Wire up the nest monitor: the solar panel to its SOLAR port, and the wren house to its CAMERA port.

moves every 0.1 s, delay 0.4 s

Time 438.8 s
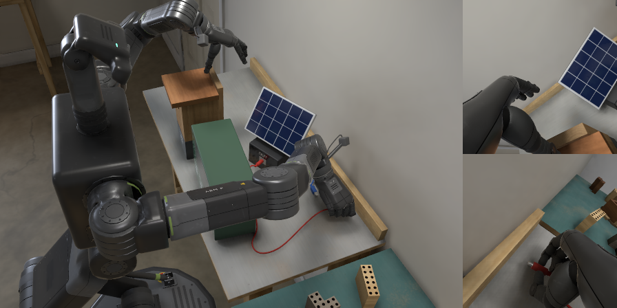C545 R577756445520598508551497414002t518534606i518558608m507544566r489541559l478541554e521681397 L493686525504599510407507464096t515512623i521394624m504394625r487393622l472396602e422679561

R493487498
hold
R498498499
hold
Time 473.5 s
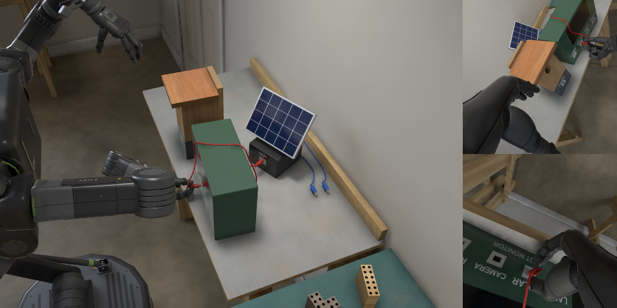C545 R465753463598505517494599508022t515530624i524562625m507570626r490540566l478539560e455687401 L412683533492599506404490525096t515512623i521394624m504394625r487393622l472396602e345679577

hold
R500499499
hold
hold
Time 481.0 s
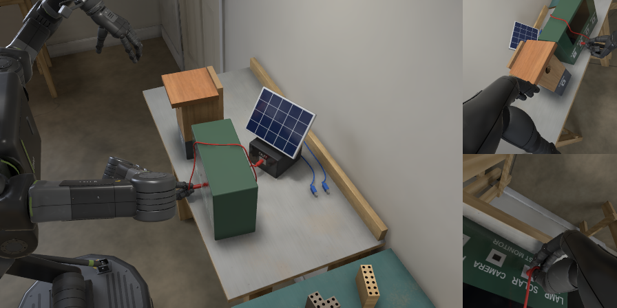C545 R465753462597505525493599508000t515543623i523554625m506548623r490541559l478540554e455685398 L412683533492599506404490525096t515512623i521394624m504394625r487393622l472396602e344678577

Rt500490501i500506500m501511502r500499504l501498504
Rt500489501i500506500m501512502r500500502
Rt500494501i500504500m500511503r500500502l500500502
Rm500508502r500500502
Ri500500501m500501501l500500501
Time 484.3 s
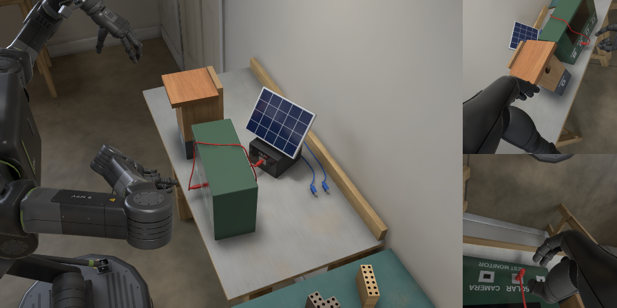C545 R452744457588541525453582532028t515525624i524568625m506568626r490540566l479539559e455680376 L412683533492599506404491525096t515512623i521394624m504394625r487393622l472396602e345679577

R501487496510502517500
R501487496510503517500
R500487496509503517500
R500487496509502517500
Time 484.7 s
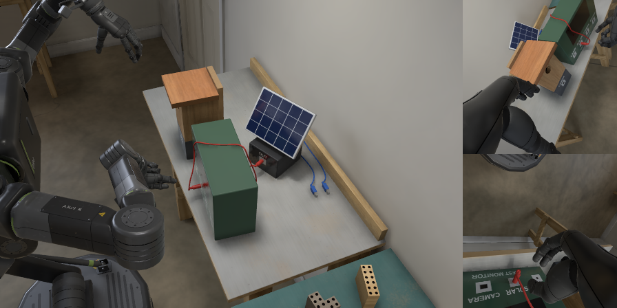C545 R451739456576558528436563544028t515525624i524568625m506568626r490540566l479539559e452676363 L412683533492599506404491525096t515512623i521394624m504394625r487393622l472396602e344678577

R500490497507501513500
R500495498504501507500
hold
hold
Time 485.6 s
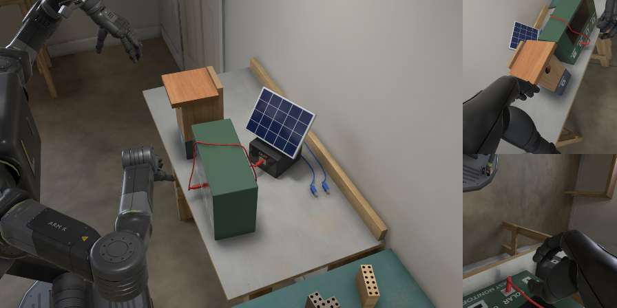C545 R450733455558573537423533555028t515525624i524568625m506568626r490540566l479539559e447676351 L412683533492599506404491525096t515512623i521394624m504394625r487393622l472396602e344678577

R500487496510502517500
R500488496510503517500
R501488496509503517500
R501488496509502517500
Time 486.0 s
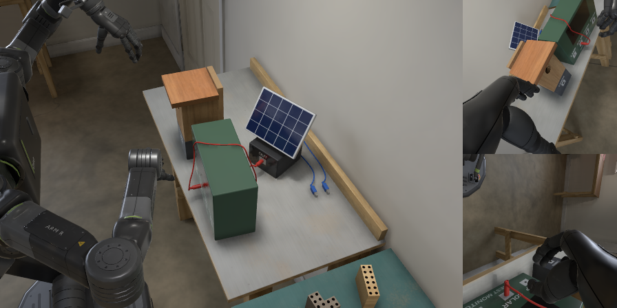C545 R450730455546578542421516559028t515525624i524568625m506568626r490540566l479539559e445678346 L412683533492599506404491525096t515512623i521394624m504394625r487393622l472396602e344678577

R501489496509502518500
R500489496509503517500
R500489496509503517500
R500489497510503517500
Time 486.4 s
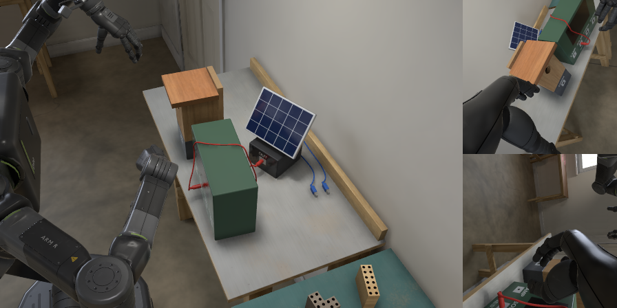C545 R449725454529581551422488562028t515525624i524568625m506568626r490540566l479539559e441683341 L412683533492599506404491525096t515512623i521394624m504394625r487393622l472396602e344678577

R502488497510504516500
R505486498509507514500
R507485499509509513500
R509484499508512512500
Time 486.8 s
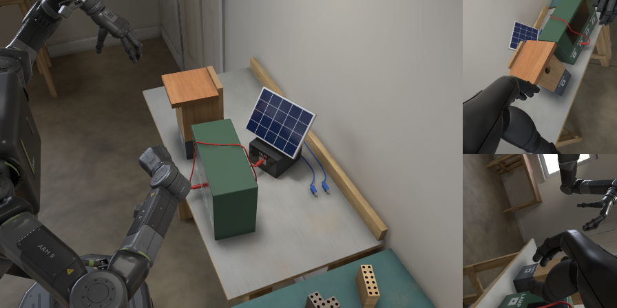C545 R449720453511578561432461562028t515525624i524568625m506568626r490540566l479539559e438689337 L412683533492599506404491525096t515512623i521394624m504394625r487393622l472396602e344678577

R510482500508514511500
R511481500508515510500
R511482500508515510500
R511482500508515510500
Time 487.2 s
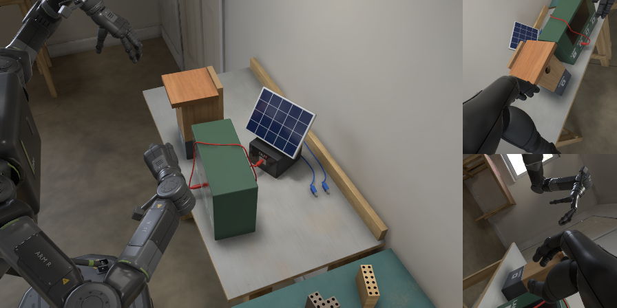C545 R452714452505571570449442563028t515525624i524568625m506568626r490540566l479539559e435692334 L412683533492599506404490525096t515512623i521394624m504394625r487393622l472396602e344678577

R512482501508515510500
R511481501509514510500
R511482501509515510500
R511483501508515510500
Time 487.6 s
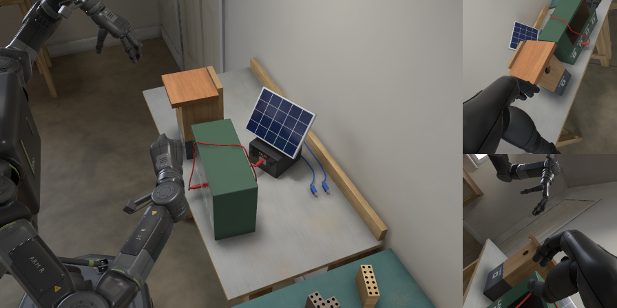C545 R457706453511564576473428564028t515525624i524568625m506568626r490540566l479539559e431693330 L412683533492599506404491525096t515512623i521394624m504394625r487393622l472396602e344678577

R511482500508515510500
R511482500508515510500
R511482501508515510500
R511483502507514510500
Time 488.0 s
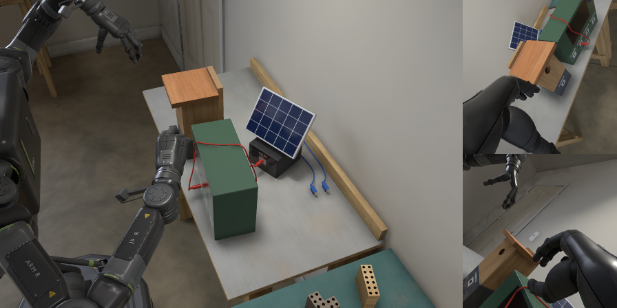C545 R462699454518557580497419558028t515525624i524568625m506568626r490540566l479539559e429695329 L412683533492599506404490525096t515512623i521394624m504394625r487393622l472396602e344678577

R511485503505514510500
R511489504502514511500
R511494506499513511500
R511501508495512512500
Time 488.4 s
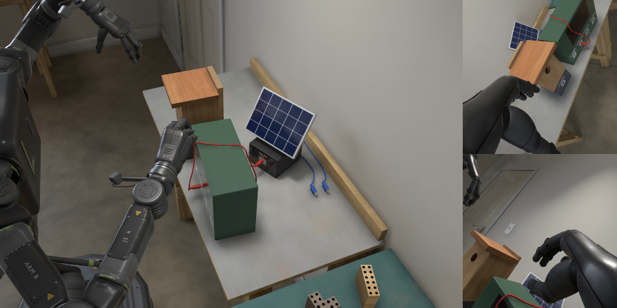C545 R467691454528551581521414547028t515525624i524568625m506568626r490540566l479539559e429695329 L412683533492599506404491525096t515512623i521394624m504394625r487393622l472396602e344678577

R511505510492512513500
R511506510490512513500
R510507510490511513500
R510507510490511513500
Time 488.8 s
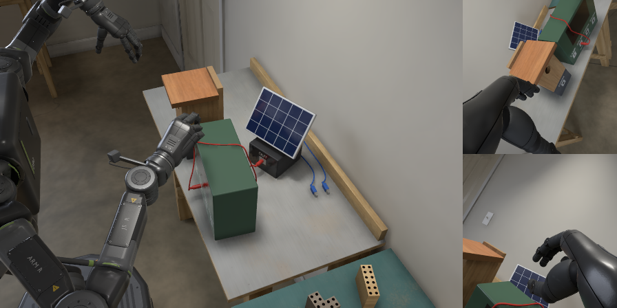C545 R472689456533557575543420542028t515525624i524568625m506568626r490540566l479539559e434689333 L412683533492599506404490525096t515512623i521394624m504394625r487393622l472396602e344678577

R510507510490511513500
R511506510490511513500
R512506510490511513500
R512505510490511513500
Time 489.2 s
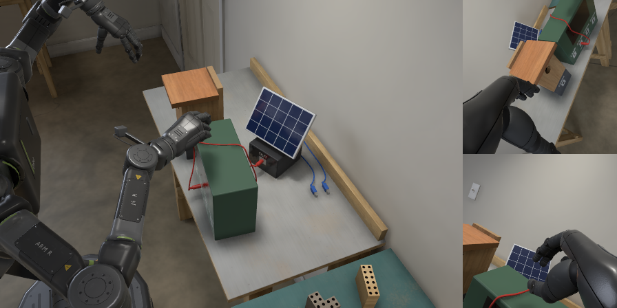C545 R476693460532573561564436543028t515525624i524568625m506568626r490540566l479539559e442682341 L412683533492599506404490525096t515512623i521394624m504394625r487393622l472396602e344678577

R511505510490511513500
R511506510490512513500e512482533
R511507510491512513500
R512507510491511513500
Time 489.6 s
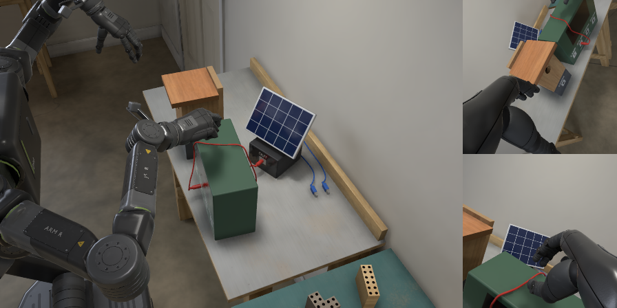C545 R481697464525586545581456539028t515525624i524568625m506568626r490540566l479539559e449675353 L412683533492599506404490525096t515512623i521394624m504394625r487393622l472396602e344678577

R511506509491510512500
R507503505494506507500
R502500501498503502500
hold
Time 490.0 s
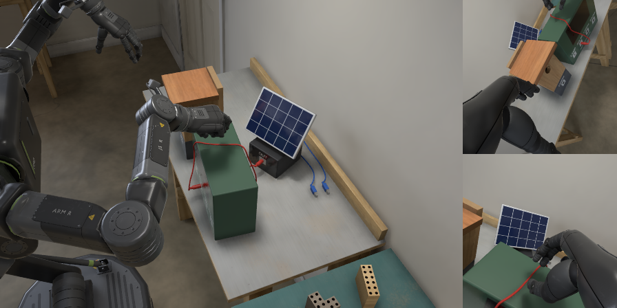C545 R486700468513595530593478529028t515525624i524568625m506568626r490540566l479539559e453669367 L412683533492599506404490525096t515512623i521394624m504394625r487393622l472396602e344678577

hold
hold
B502499500
B510494500
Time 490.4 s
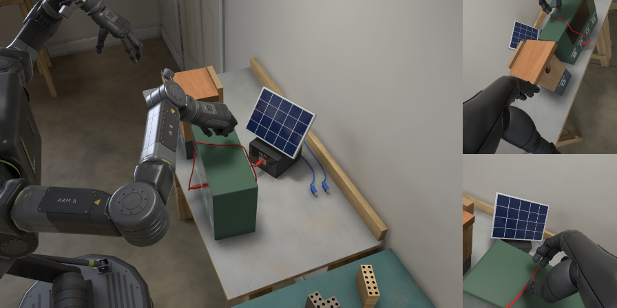C545 R488702470508597524596486524028t515525624i524568625m506568626r490540566l479539559e454668372 L412683533492599506404490525096t515512623i521394624m504394625r487393622l472396602e345678577

B521488500
B531482500
B540477500
B548472501
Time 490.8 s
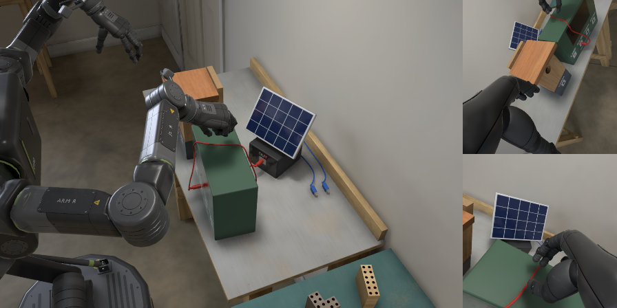C545 R488701470509597524596485524028t515525624i524568625m506568626r490540566l479539559e456668372 L412683533492600506404491525096t515512623i521394624m504394625r487393622l472396602e346678576

B553469501
B556467500
B556467500
B555468501
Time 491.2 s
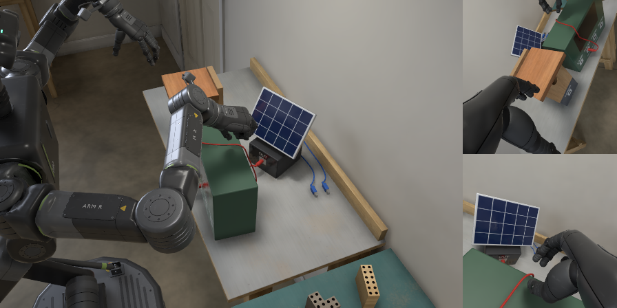C545 R507702465509597524596485524028t515525624i524568625m506568626r490540566l479539559e474668367 L432683528492599506404491525096t515512623i521394624m504394625r487393622l472396602e365678572

B550471501
B545474500
B537479500
B528484500
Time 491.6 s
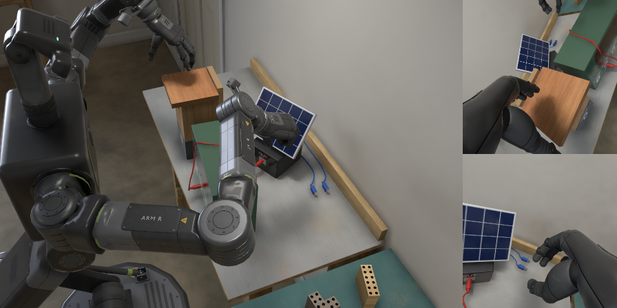C545 R535702458508597524596486525028t515525624i524568625m506568626r490540566l479539559e501668361 L459683522492599506404490525096t515512623i521394624m504394625r487393622l472396602e391678565

B517490500
hold
hold
hold
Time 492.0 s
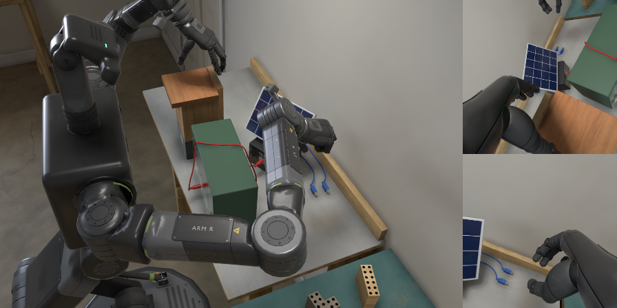C545 R555702454508597524596486525028t515525624i524568625m506568626r490540566l479539559e520667357 L479683517491599506404490524096t515512623i521394624m504394625r487393622l472396602e409678561

hold
hold
hold
hold
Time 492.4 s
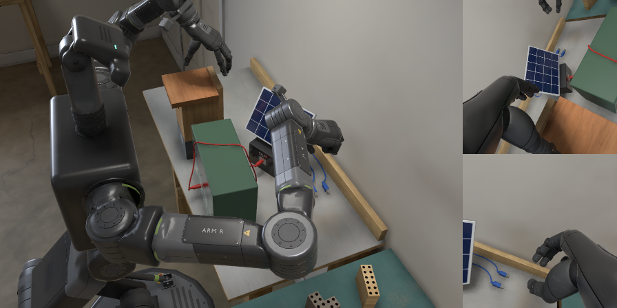C545 R554701454509597524596485525028t515525624i524568625m506568626r490540566l479539559e522667356 L478682517492599506403491524096t515512623i521394624m504394625r487393622l472396602e411678560

hold
hold
Ri500501500
Rt500495501i499507502m500496497
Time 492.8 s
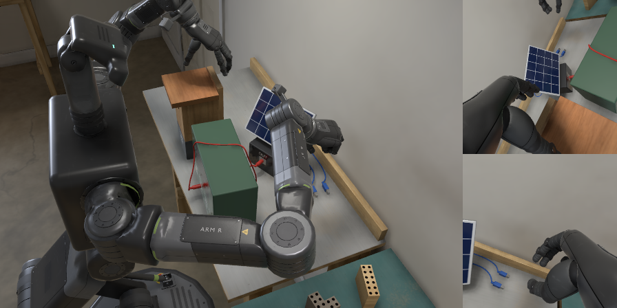C545 R555702454508597524596486525028t515525624i524568625m506568626r490540566l479539559e522668356 L479683517492599506404490524096t515512623i521394624m504394625r487393622l472396602e411678560

R500499498t500483502i497519502m499482484 L500499498
Rt500472501i495529500m499476467
Rt500471498i495529497m500481456
Rt500477496i494520496m501492469
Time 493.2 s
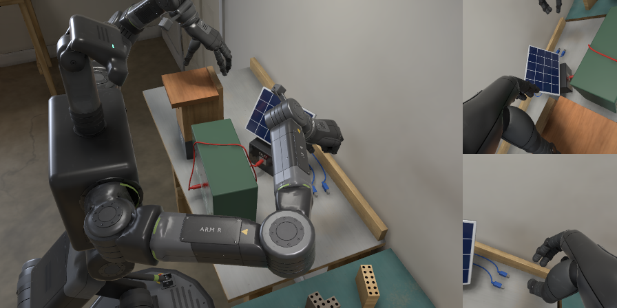C545 R555702454509597524596485525029t515525625i524570626m506568625r490540566l479539559e522668356 L479683517492599506403491524096t515512623i521394624m504394625r487393622l472396602e411678560

Rm501500483
Rm500501493
Ri499500500
R500501499t501506501i500497501
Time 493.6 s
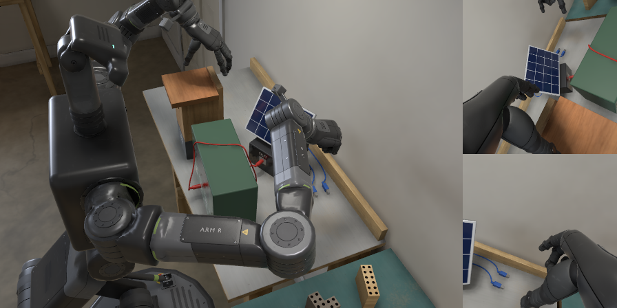C545 R555702454509597524596485525065t515494624i518603625m506543581r490540566l479539559e522668356 L479683517492599506404490524096t515512623i521394624m504394625r487393622l472396602e411678560

R500507502i500495502
R501515506500500501500t500509501i500493501
R502525510500500502500t500508501i500493501
R504532512499500502500t500509500i500491500
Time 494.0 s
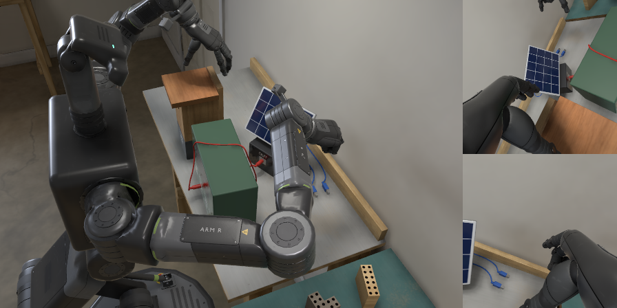C545 R555702454509597524596485525069t515491623i515604624m506544574r490540566l479539559e522668356 L479683517492599506403490524096t515512623i521394624m504394625r487393622l472396602e411678560

R505535513499499502500t500508500i500494499
R505535513500499502500t500507500e502516514
R503535511500500502500t500510500i500494499
R503535510500500502500t500509500i500490499
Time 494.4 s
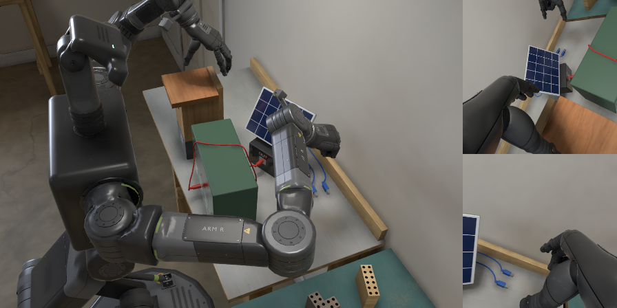C545 R556713459506597523596488525052t515501624i515592627m506544574r490540566l479539559e523673360 L479683517492599506403490524096t515512623i521394624m504394625r487393622l472396602e411678560

R502536509t500512500i500489500
R503536508500500501500t500511500i500488500
R502535508t500510500i500488500e499517512
R501537507t500508500i500488500
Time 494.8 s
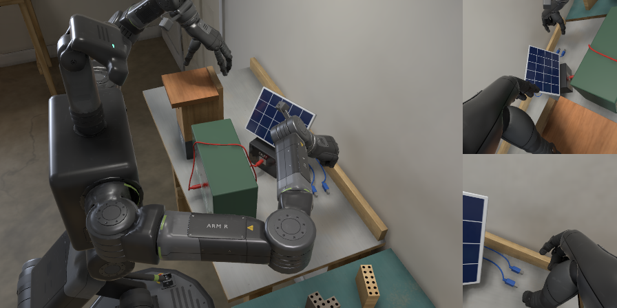C545 R558727463503597522596491526039t515510624i515585625m506544574r490540566l479539559e523680366 L479683517492599506403490524096t515512623i521394624m504394625r487393622l472396602e411678560

R501538506500500500500t500508500i500493500
R501536504t500502500i500495500
R500527503t500503500i500497500
R500516501i500497499e499507504
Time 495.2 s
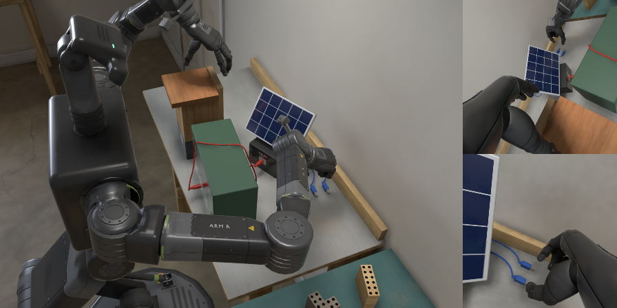C545 R559742467502598522596493526020t515522624i515571625m506544574r490540566l479539559e523688371 L479683517492599506404490524096t515512623i521394624m504394625r487393622l472396602e411678560

R499506500t501511497i501489497m500500498r500501498l500501499
Rt500501500i500498500m501500500r500501500l500501500
Rt501508498i501492498m500500499r500500499l500500499
Rt499497501i499505501m500500501r500500501l500500501
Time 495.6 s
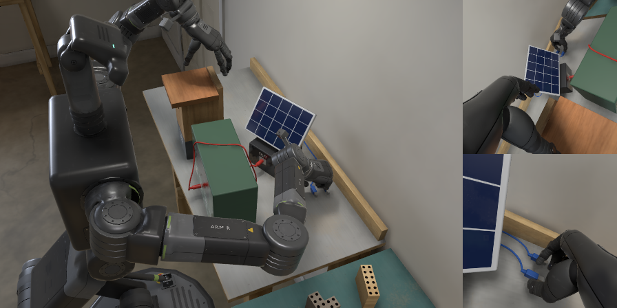C545 R559754469501598522596493526014t515526624i516566625m506544574r490540566l479539559e522695374 L479683517492599506404490524096t515512623i521394624m504394625r487393622l472396602e412678560

Rt499497501i499505501m500500501
R501500499t499494502i498508502r500500501
R502500500t500496501i499504501
R502501500
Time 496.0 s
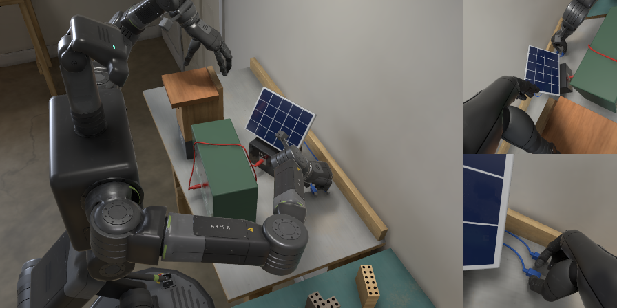C545 R559755469502598522596493526004t516533623i516559624m506544573r490540565l479539559e522695374 L479683517492599506403490524096t515512623i521394624m504394625r487393622l472396602e412679560

R502501500
R501503499
R500505499
R499507499
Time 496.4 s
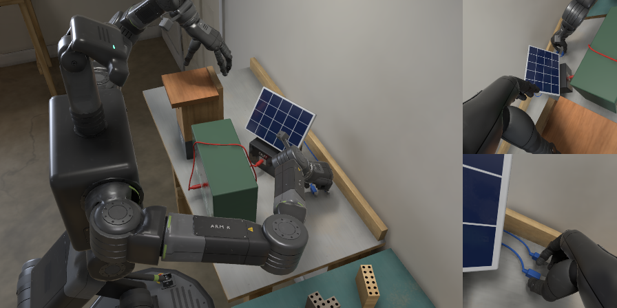C545 R560755469501598522596493526013t515527625i515566626m507544574r490540566l479539559e522695374 L479683517492599506403490524096t515512623i521394624m504394625r487393622l472396602e412679560

R499507499
R499506499
R499505499
R499503498
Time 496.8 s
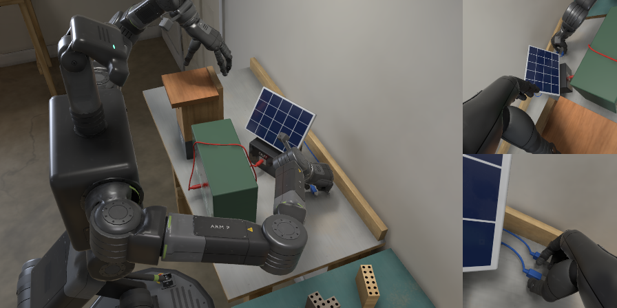C545 R560758469501598522596493526013t515527625i515566626m507544574r490540566l479539559e522696375 L479683517492599506403490524096t515512623i521394624m504394625r487393622l472396602e412679560

R499501498
hold
Rt500503500i500499500
R500499499t500507500i501494500
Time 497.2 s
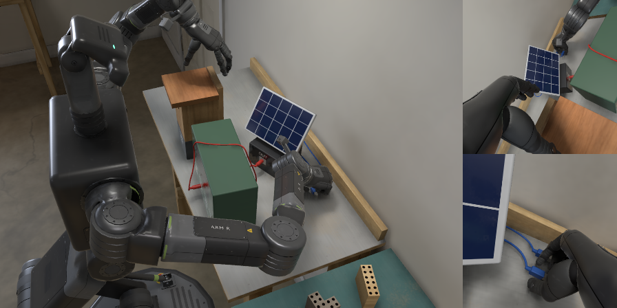C545 R560760469501598522596493526013t515527625i515566626m507544574r490540566l479539559e521698375 L479683517492599506403490524096t515512623i521394624m504394625r487393622l472396602e412679560

hold
Rt500506500i501494500
R499499499t500505500i500494500
Rt500505500i500494500
Rt500502499i500498499
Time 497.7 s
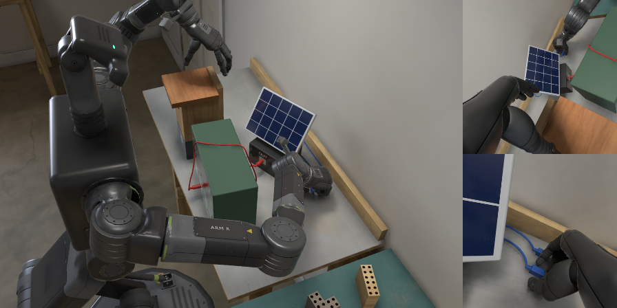C545 R560761469501598522596493526006t515532625i516562626m507544574r490540566l479539559e521698375 L479683517492599506403490524096t515512623i521394624m504394625r487393622l472396602e412679560

Rt501510496i502490496m500500499r500500499l500500499
Rt501518493i503482492m500500497r500500497l501500497
Rt502523490i504478490
Rt502522491m500500497r500500497
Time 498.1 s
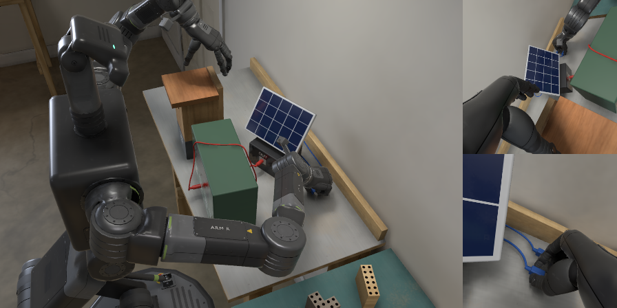C545 R560760469502598522596493526002t515535625i516559627m507544574r490540566l479539559e521698375 L479683517492599506403490524096t515512623i521394624m504394625r487393622l472396602e412679560

Rm500500497r500500497l500500498
Rm500500497l500500498
Rt503521492m500500497r500500497l500500498
Rt504521492m500500497r500501497l501501498
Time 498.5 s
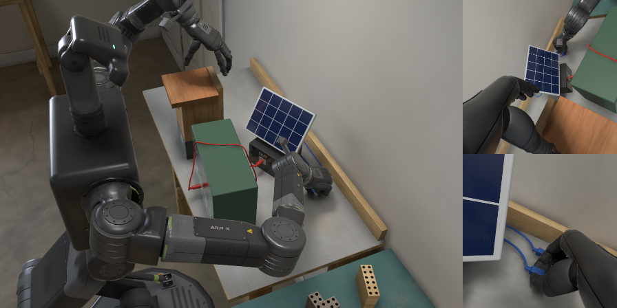C545 R560761469501598522596493526000t515537624i517558625m507544572r490540563l479539557e521698375 L479683517492599506403490524096t515512623i521394624m504394625r487393622l472396602e412679560

hold
Rt505520492i502480491m500500497r500501497l500501498
R500496499t504519493i501481492m500500497l500500498
R500493498t504518494i500482493r500501498l499500498
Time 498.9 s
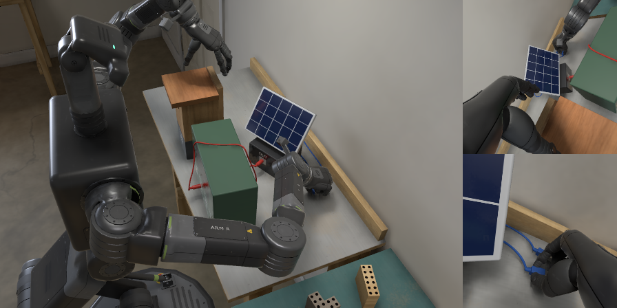C545 R560761469501598522596493526000t514537624i518557625m507544568r490540560l479539555e521698375 L479683517492599506403490524096t515512623i521394624m504394625r487393622l472396602e412679560

R500490495t505517494i500483493m500501498l500501499
R499489490500499500500t504517494i503484494
R499489483500497500500r499501499
R498491477500494500500t502516494e501490475
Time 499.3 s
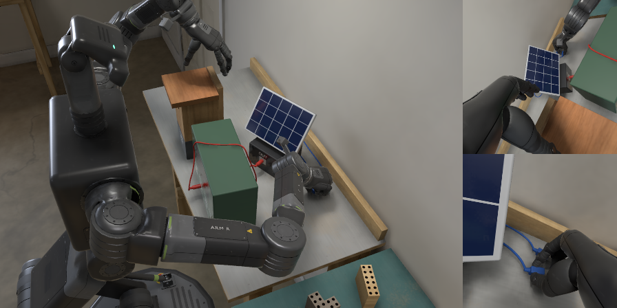C545 R560760469502598522596493526000t514537624i516557625m507544564r490541557l479540552e521698375 L479683517492599506403490524096t515512623i521394624m504394625r487393622l472396602e412679560

R497494472500493500500
R496495471500492500500i502485494
R496497470500491500500
R497497470500491500500
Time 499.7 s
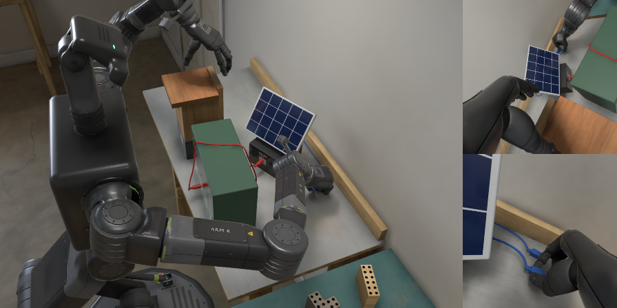C545 R560756464501598522596493529000t516536624i516558625m507545563r490542556l479541551e522695368 L479683517492599506403490524096t515512623i521394624m504394625r487393622l472396602e412678560

R496498471500491501500e495491469
R495498471500490501500
R493499472501488500500
R492499472500487500500
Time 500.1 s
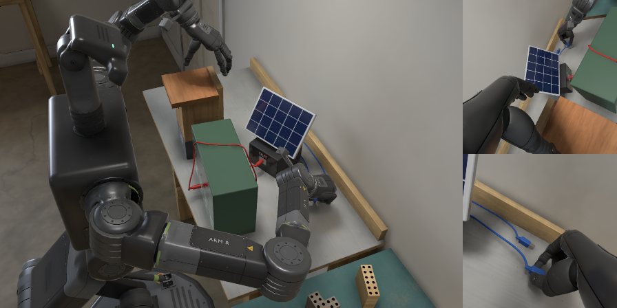C545 R559754453499598522591492540000t516536624i516558625m507545563r489543556l478542551e520693354 L479683517492599506403491524096t515512623i521394624m504394625r487393622l472396602e411678560

R489500472500485500500t502515495
R487499473500483500500
R486500474500483501500
R486500475500483501500t500514495e492483481
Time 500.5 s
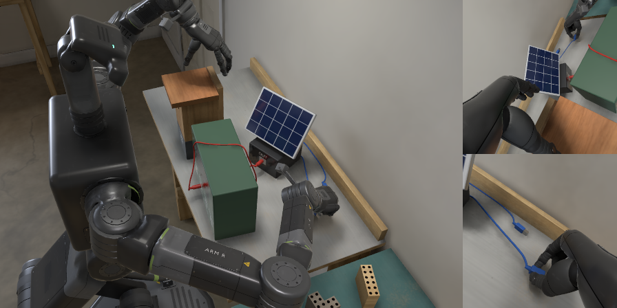C545 R556754441495598522584492553000t516537624i516558625m507545563r489543556l478542551e517689342 L479683517492599506403490524096t515512623i521394624m504394625r487393622l472396602e411678560

R485501475500482500500
R485501475500482500500
R486502475500483501500
R486504476500484500500t499514495
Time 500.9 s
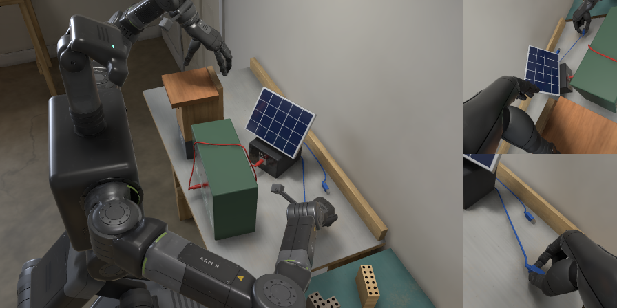C545 R550755431490598520570493571000t518537624i516558625m507545563r489543556l478542551e513684332 L479683517492599506403490524096t515512623i521394624m504394625r487393622l472396602e411678560

R487507479500486500500
R490510484500489500500
R494511490
R497510495500498500500
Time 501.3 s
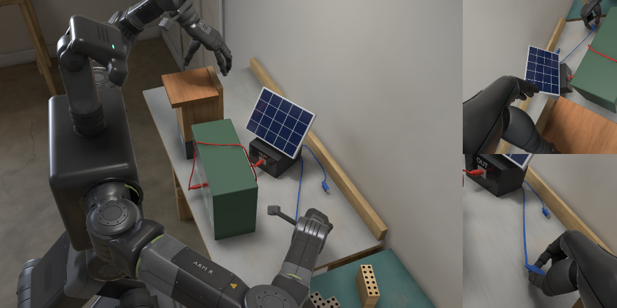C545 R544756421486598517550493586000t518537624i516558625m507545563r489543556l478542551e509683324 L479683517492599506403490524096t515512623i521394624m504394625r487393622l472396602e411678560

Rt498514495i503484494
hold
hold
hold
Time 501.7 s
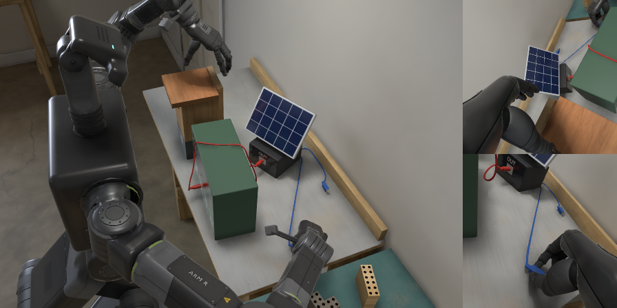C545 R541760415484598515539492592000t517537624i516558625m507545563r489543556l478542551e506686322 L479683517492599506403490524096t515512623i521394624m504394625r487393622l472396602e411678560

hold
hold
hold
hold
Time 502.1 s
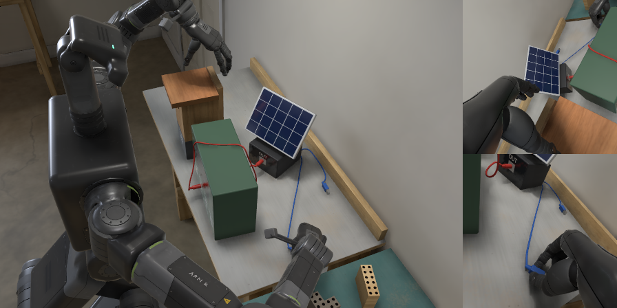C545 R541761415484598515539493592000t516537624i516558625m507545563r489543556l478542551e506687322 L479683517492599506403490524096t515512623i521394624m504394625r487393622l472396602e411678560

Rt499510497i501489496
R499500500t500503499i501497499
Rt500499500i500501500
Rt500499500i500501500
R499500499t500498500i500501500
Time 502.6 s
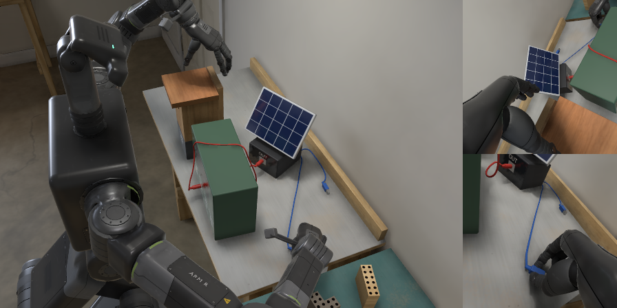C545 R541761415484598515539493592000t516537624i516558625m507545563r489543556l478542551e506687322 L479683517492599506403490524096t515512623i521394624m504394625r487393622l472396602e411678560

Ri500501500
hold
hold
Rt500498500i500502500
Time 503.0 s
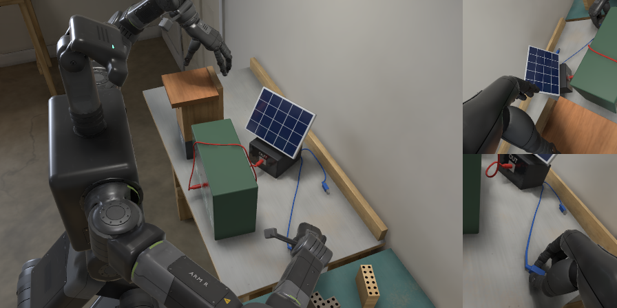C545 R540761415484598515539493592003t516535624i516560626m507545563r489543556l478542551e506687322 L479683517492599506403490524096t515512623i521394624m504394625r487393622l472396602e411678560

Rt499495500i499505500m500500503r500498503l500499503
Rt499495500m500499507r500498507
Rt499496500m500499504l501497504
Rm500499506r500500503l501499504
